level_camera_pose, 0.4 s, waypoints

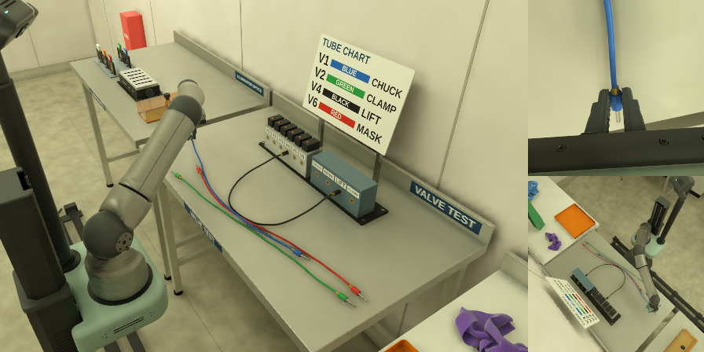R -287 865 1521, -9 96 25, -94 0 -33, 13. Base. Camera 907, 0 57 82, 100 0 0
R428716630491596525406500467013 B500500500

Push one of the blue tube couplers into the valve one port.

R447705619504597525401500515000
